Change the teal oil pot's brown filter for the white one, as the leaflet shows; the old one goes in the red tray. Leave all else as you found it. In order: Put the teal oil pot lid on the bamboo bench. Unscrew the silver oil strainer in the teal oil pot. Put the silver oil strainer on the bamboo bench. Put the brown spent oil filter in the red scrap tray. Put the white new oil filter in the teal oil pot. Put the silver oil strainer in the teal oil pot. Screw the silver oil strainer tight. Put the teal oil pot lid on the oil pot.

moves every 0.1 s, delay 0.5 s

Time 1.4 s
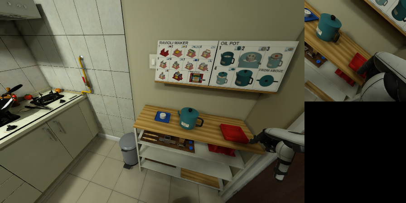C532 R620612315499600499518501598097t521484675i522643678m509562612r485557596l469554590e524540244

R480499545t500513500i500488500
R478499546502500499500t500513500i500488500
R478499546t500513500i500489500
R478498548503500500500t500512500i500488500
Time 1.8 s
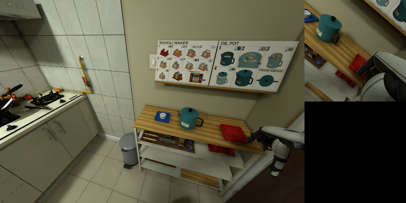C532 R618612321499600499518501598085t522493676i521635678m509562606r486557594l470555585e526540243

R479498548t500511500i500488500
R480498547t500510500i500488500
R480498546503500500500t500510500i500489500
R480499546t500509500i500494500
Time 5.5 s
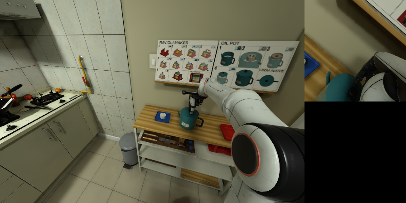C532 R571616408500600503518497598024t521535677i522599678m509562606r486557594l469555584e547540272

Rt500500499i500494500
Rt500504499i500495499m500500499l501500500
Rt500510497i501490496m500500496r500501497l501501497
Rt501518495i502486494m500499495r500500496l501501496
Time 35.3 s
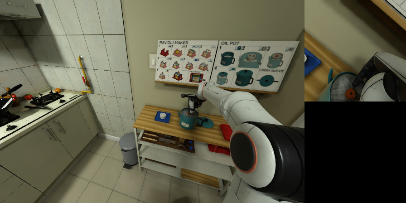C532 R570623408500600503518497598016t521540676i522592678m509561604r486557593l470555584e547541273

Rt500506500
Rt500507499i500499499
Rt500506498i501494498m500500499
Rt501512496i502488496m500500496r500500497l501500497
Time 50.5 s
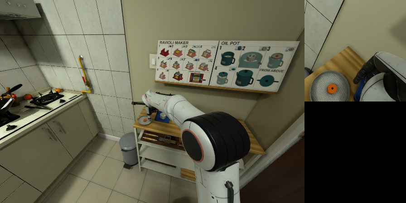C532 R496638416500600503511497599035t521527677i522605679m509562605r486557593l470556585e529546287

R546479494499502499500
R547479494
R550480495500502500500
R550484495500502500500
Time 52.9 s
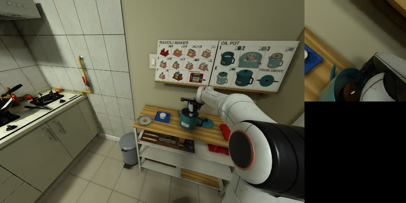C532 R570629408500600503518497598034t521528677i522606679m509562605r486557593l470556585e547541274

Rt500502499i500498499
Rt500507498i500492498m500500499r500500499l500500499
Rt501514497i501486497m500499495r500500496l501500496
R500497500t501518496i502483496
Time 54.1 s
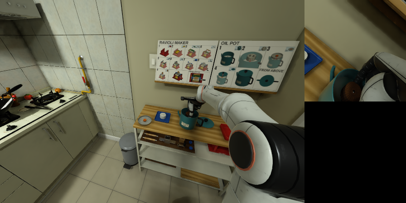C532 R570624408500600503519497598027t522533676i522601678m509561597r487557587l470557578e547541274

Rm500501497r500502498l500501498
hold
R503498498m500502498r499502499l500501499
R514495494
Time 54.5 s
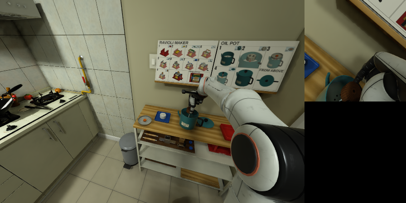C532 R570614409500600503519497598027t522533676i522601678m509561593r486558583l470558575e547540272

R527492489
R540493484500501500500
R548496481
R551502481500501500500
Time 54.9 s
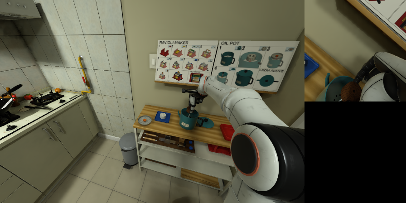C532 R571614408500600503518497598027t522533676i522601678m509563590r486560580l469559573e547540272

R552507481500502500500
R550514481
R548517482500501500500
R549521482500502499500
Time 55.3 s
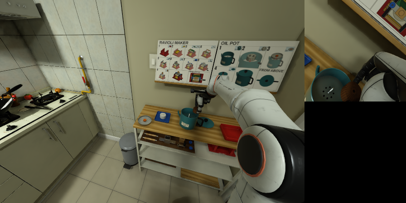C532 R586612403500600503519497598028t522533676i522601678m509564589r485560580l469560573e549540270

R546522482500502499500
R546523482
R545522483500502500500
R546522482
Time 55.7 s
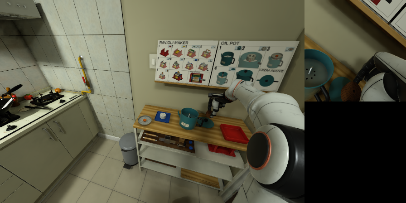C532 R609618395500600503521497598028t522533676i522601678m509564589r485560580l469560573e554541271

R545521482500501499500
R539517485500501499500
R529513489
R517507493
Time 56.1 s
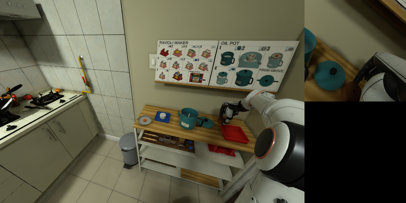C532 R629628388499600503523497597028t522533676i522601678m509564589r485560580l469560573e562543275

hold
hold
hold
hold
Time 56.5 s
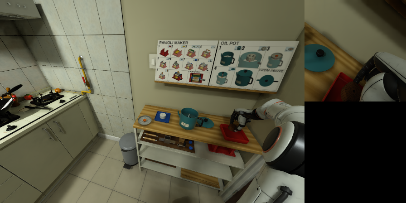C532 R646636381499600503524498597028t522533676i522601678m509564589r485560580l469560573e571547278

hold
hold
R498499500
hold
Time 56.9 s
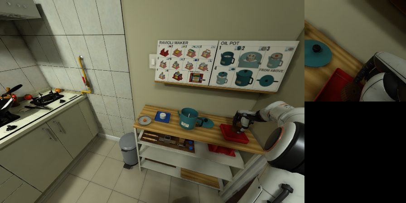C532 R648637381500600503524497597028t522533676i522601678m509564589r485560580l469560573e571547278

hold
hold
R497508498
R496517497
R496519497
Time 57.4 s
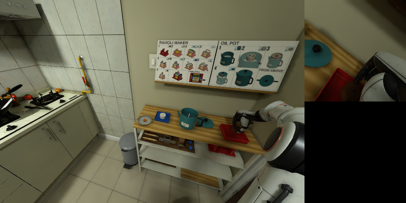C532 R648637381500600503524497597028t522533676i522601678m509564589r485560580l469560573e571547278

R497514498
R498511498
R499508498t500512498i501487498
R500504499t500504499i500496499
Rt500499500i500501500
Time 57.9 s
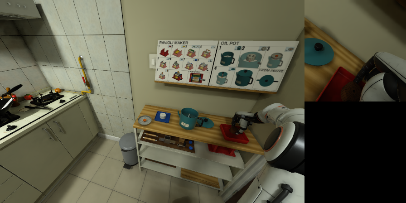C532 R647642380500600503524497597028t522533676i522601678m509564589r485560580l469560572e571547278

Rt500499500
Rt500498500i500502500
Rt500498500i500502500
Rt500494500i500506500m500499503r500499502l500499502
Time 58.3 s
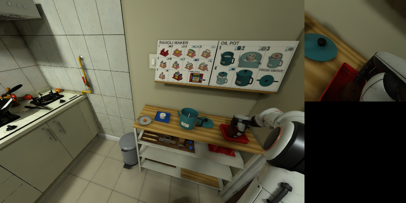C532 R646647380500600503524497597028t522533676i522601678m509564589r485560580l469560573e572548279

Rt500493500m500499508r500498506l500500504
Rm500497510r500499505l501498505
Rm500499510r500498510l502497508
Rm500500508
Rm500501506r500499507l501499505
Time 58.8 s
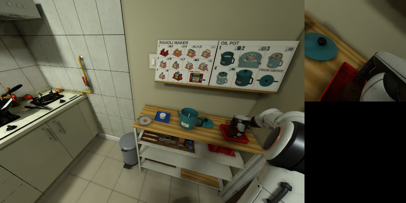C532 R646647380500600503524497597033t521530676i521604678m509564589r485560580l469560573e572548279

hold
Rl500499502
hold
hold
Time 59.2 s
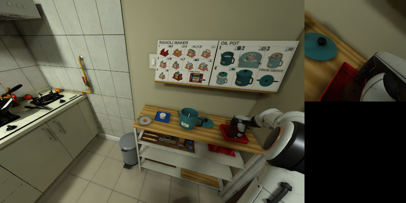C532 R646647380500600503524497597040t521524676i522609678m509561599r486558587l469557578e572548279

R499487499
R497475500
R488472504
R477478508t500498500i500502500
R465478514500499500500t500497500i500503500
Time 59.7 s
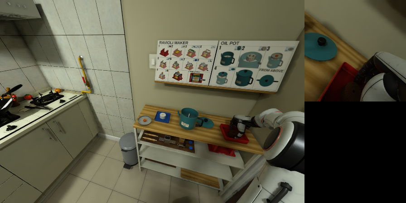C532 R646647380500600503524497597041t522524676i522609678m509562605r486557594l469555584e572548279

R456479517
R452481518
R452481518500499500500
R452482517500498500500
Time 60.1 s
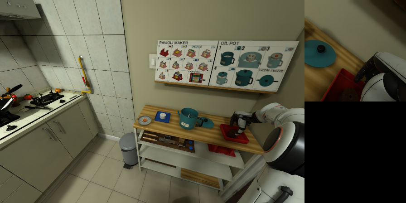C532 R641637382500600503524497597041t522523676i522610678m509562605r486557594l469555584e567545276

R450482518
R450482518
R451482517500499501500
R450482517500498501500
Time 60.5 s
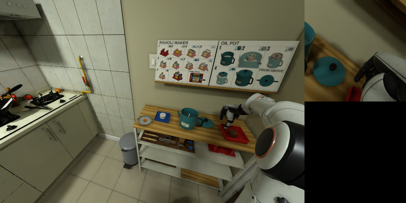C532 R622628390501600503523497597045t521521676i522612678m509562605r486557594l469555584e558542273

R450483517
R450486518
R450489518500498500500
R449492519
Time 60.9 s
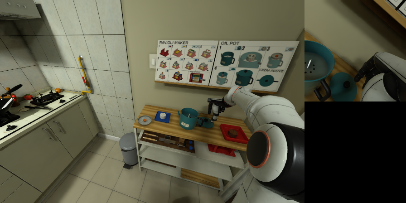C532 R600621398501600503522497597045t521521676i522612678m509562605r486557594l469555584e552541271

R450496519
R450502519501498501500
R451508519
R452515520
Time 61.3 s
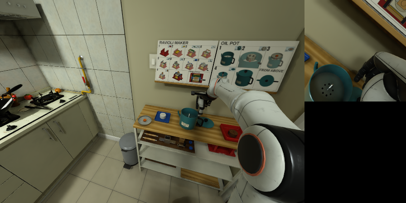C532 R577615406501600502520497598045t521521676i522612678m509562605r486557594l469555584e548540272

R456520521500499501500
R458525521
R458529521501498501500
R461531520
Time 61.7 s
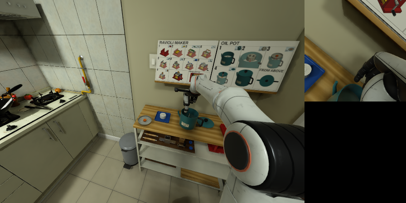C532 R555616415501600503518497598045t521521676i522612678m509562605r486557594l469555584e544542277

R464531519
R469529517
R478522514
R489512507
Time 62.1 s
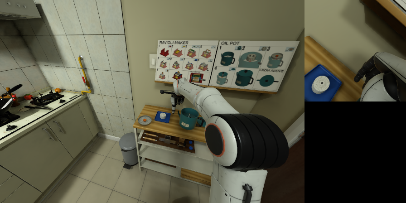C532 R536627424501600502517498599045t521521676i522612678m509562605r486557594l469555584e540546287

R498502501
hold
hold
hold
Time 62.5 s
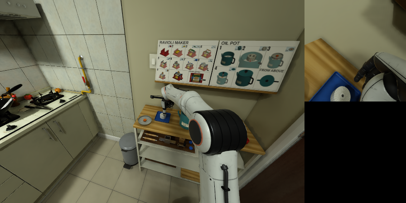C532 R522639432501600502516498599045t521521676i522612678m509562605r486557594l469555584e536551297

hold
R502499499
R503499499
R502499499500499500500
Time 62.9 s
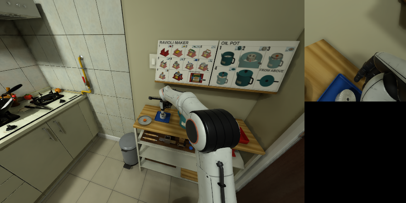C532 R521640433500600503516497599045t521521676i522612678m509562605r486557594l469555584e535551298

R501498499
R501498499
hold
R500502496
R499508490
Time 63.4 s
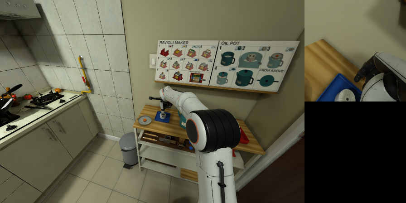C532 R522640433500600503515497599045t521521676i522612678m509562605r486557594l469555584e536551298

R499513489
R500515493
R500512498
hold
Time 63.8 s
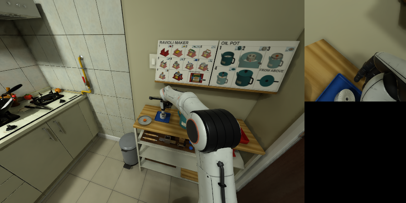C532 R522640433500600503515497599045t521521676i522612678m509562605r486557594l469555584e536551298

hold
Rt500504500i500498500
Rt500507500i500495500
R501499499
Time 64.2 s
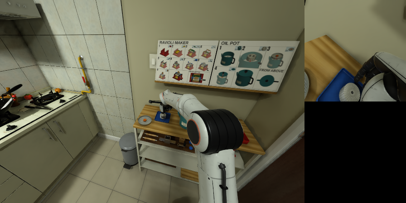C532 R521647430500600503515497599045t521521676i522612678m509562605r486557594l469555584e536551297

Rt500505500i500495500
Rt500504500i500495500
Ri500494500
Rt500504500i500494500
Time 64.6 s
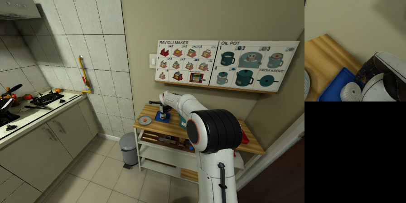C532 R521647430500600503515497599041t521524676i522610678m509562605r486557594l469555584e536551297

Rt500504500i500494500
R501498499t500499500i500498500
R501492499t500505499i500493498m500500499r500500499l501501499
R501486499t501512498i501488497m500500495r500500496l501501496
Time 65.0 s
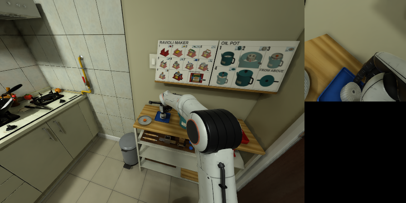C532 R521647430500600503515497599032t521530676i522604678m509562605r486557594l469555584e536551297

R501481499t501517497i501485497
R501482499m500500495r500500496l501501496
R500488499t501517497i502485497m500500496r500500496l501501496
Ri502484497m500500496r500501496
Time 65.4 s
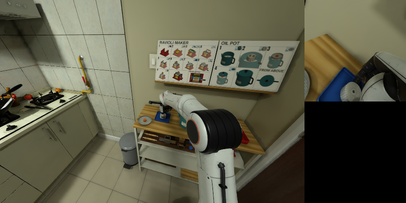C532 R522646430500600503515497599030t521530677i522601678m509562605r486557594l469555584e536551297

R501499499m500500496r500501496l500501497
Rm500500496r500501496l500501497
R501497498m500500496r500501496l500501497
R504487497m500500496r500501496l500501497
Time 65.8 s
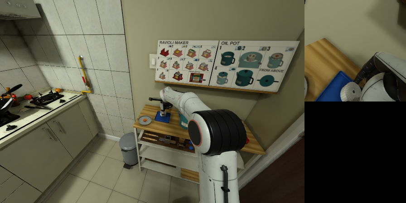C532 R522639430500600503515497599028t522532676i521600678m509562598r486557588l470557579e536550295

R510475495
R518465491500501501500m500501497r499502498l500501498
R524461488500501501500
R529460486
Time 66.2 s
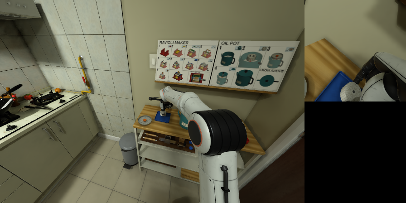C532 R522639430500600503515497599028t522532677i521600678m509562593r486558583l469558575e536550295

R532461485500501500500t500516497m500501499r500502499
R534468484
R537477483
R542487481499501500500
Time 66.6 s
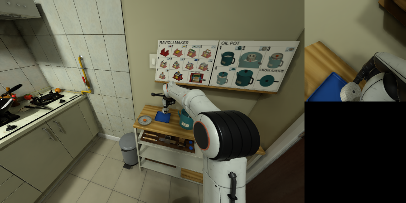C532 R528626426500600503516497599028t522532677i521600678m509563589r486560580l469559572e539546289

R546494479
R547501478
R544505480
R537510484
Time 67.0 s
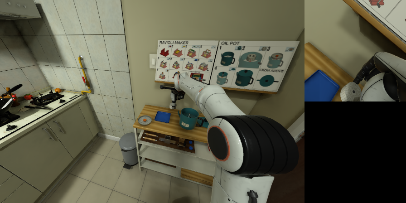C532 R543612420500600504517497598029t521532677i521600678m509564589r486561580l469559572e542543280

R528511488500501499500
R515508493
hold
R500499499
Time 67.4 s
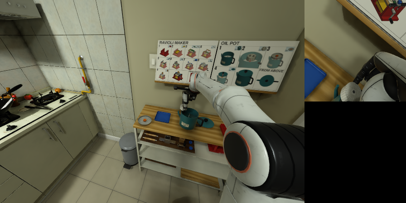C532 R563612411499600503518497598029t521532677i521600678m509564589r486561580l469559572e546541274

hold
hold
hold
R499499498
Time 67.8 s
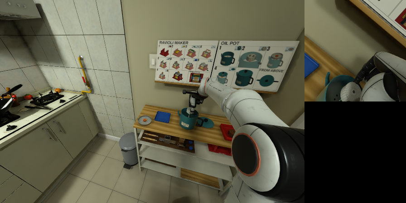C532 R571616408499600504518497598029t521532677i521600678m509564589r486561580l469559572e547540272

hold
R499499499
hold
hold
hold
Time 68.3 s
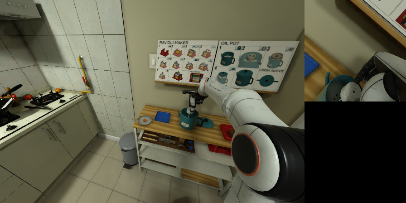C532 R571616408500600503519497598029t521532677i521600678m509564589r486561580l469559572e547540272

R500501499
R500503499
R500505500
R500505500
R500505499
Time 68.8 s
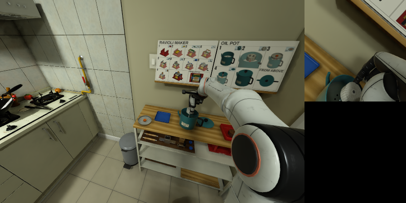C532 R570616408500600503519497598029t521532677i521600678m509564589r486561580l469559572e547540272

R500505499
R500507499
R500509499
R500514499
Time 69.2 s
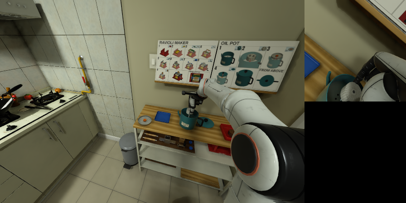C532 R570618408500600503519497598029t521532677i521600678m509564589r486561580l469559572e547540272

R500520498
R500521498
R500517499t500512498i501488498
R500508499t500504499i500496499
